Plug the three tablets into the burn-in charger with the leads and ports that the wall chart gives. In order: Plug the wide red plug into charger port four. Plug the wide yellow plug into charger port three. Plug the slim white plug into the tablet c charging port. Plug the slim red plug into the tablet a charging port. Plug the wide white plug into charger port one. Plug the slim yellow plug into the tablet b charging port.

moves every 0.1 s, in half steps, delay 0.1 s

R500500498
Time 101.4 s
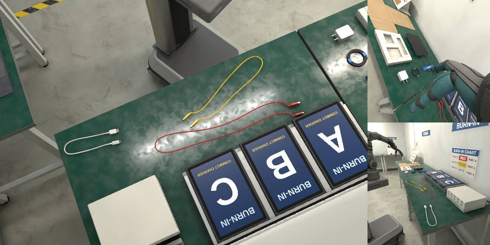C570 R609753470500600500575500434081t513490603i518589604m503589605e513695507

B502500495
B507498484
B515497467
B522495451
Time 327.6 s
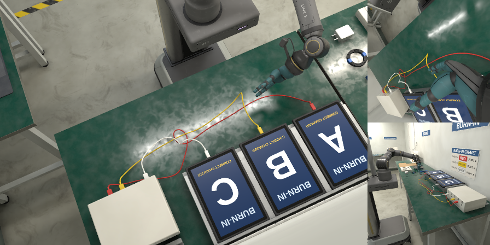C570 R549785385420508440495598520081t513489603i520589604m506590605e564736476

hold
hold
hold
hold
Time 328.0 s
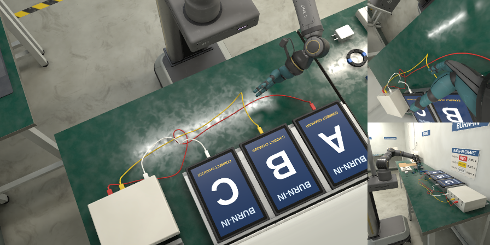C570 R549785385420508440494598520081t513489603i520589604m506590605e564736476

hold
hold
hold
hold
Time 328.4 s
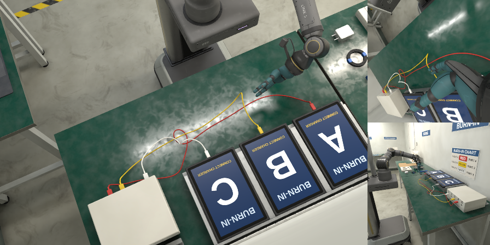C570 R549785385420508440494598520081t513489603i520589604m506590605e564736476

done
